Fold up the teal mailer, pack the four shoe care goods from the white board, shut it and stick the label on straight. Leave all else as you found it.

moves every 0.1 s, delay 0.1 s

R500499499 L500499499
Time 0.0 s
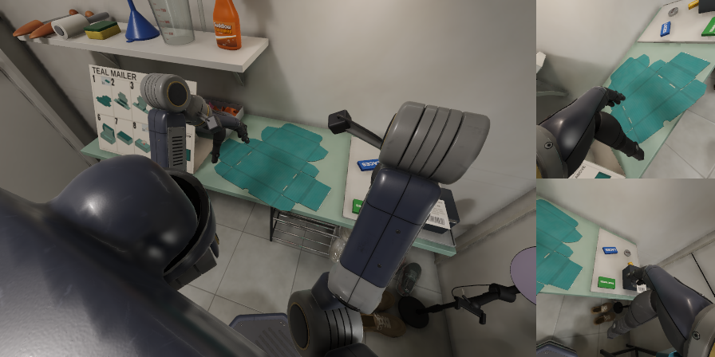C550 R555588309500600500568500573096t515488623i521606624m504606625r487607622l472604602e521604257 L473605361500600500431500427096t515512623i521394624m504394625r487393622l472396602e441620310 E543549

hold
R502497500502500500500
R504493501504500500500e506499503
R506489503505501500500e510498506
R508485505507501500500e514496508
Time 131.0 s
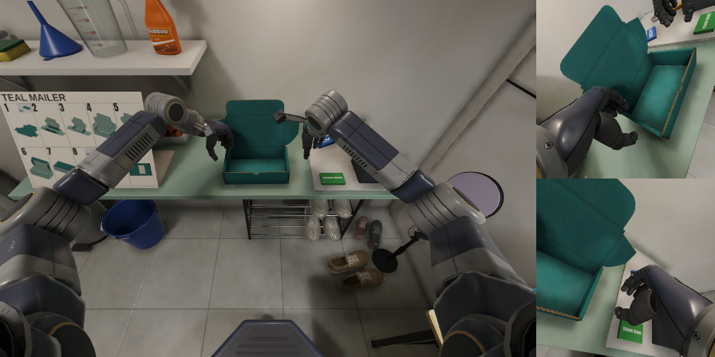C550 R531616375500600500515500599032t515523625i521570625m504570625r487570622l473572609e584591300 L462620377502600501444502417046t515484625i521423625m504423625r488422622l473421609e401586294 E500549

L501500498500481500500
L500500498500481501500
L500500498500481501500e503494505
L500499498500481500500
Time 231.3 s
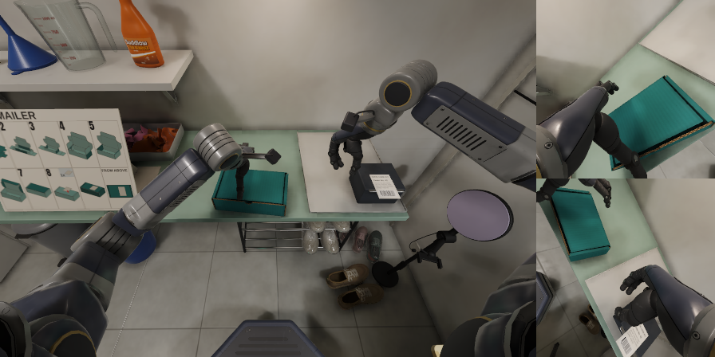C549 R551603343516595474453530583032t515523624i524570626m506570625r490541566l478539559e612562282 L484619349500600500488500401096t515536606i521370607m504369608r488369605l469375583e418607293 E500549

R512499495498482498500t500507499i500496499m500497499r500500499l500500499e501503499 L499527499
R512499495498482497500t500499500i500502500m500501500r500500501l500500501e500501499 L499516499e499505493
R511499495498482498500e500500499 Le499502499
R511500495498482498500m500502501
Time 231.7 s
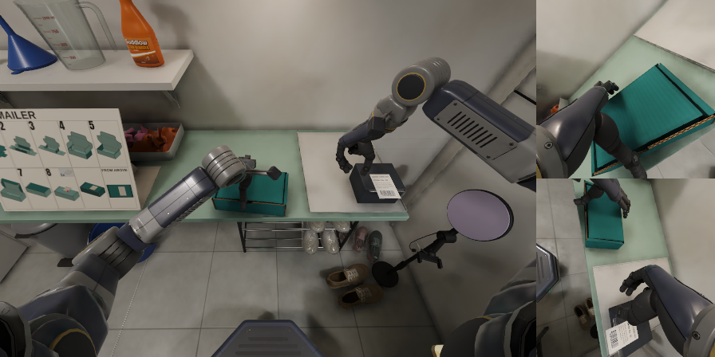C549 R557603340527594478431535564025t515527624i523567625m506567624r490541565l479539559e613562281 L485632349500600500488500401096t515536606i521370607m504369608r488369605l469375583e418612288 E500549

R511499496499483498500
R510499495499483497500
R509499494499482497500
R509499495499482498500
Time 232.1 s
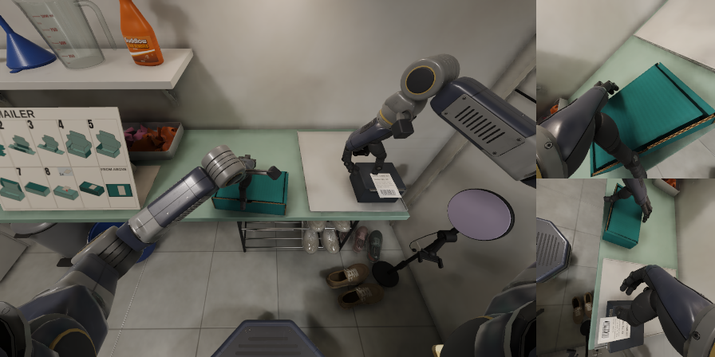C549 R562602339534592483420538546030t515524624i524569625m506569625r490541566l479539560e614562280 L484631349500600500488500401096t515536606i521370607m504369608r488369605l469375583e417612288 E500549

R510499495499482498500e500498500
R509499495500482498500e501498498
R509499495500482498500e500499500
R508500496500482498500
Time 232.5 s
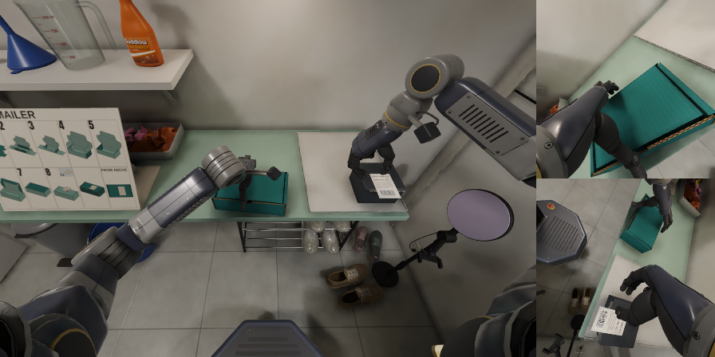C549 R567602337541591492412541521030t515524624i524569625m506569625r490541566l479539560e614563279 L485632349500600500488500401096t515536606i521370607m504369608r488369605l469375583e417612288 E500549

R508500496500482497500
R508501495500482497500
R509501495500483498500
R509501496500483498500e501498498
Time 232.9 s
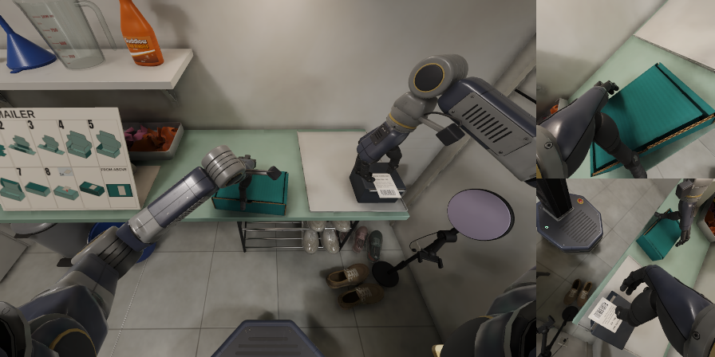C549 R571602336545589506411545493030t515524624i524569625m506569625r490541566l479539560e615563279 L484631349500600500488500401096t515536606i521370607m504369608r488369605l469375583e417612288 E500549

R509500496500482498500e502497497
R507500495500482498500e502498497
R506500495500482498500e502493497 Le500499500
R507501496500482498500e502488496
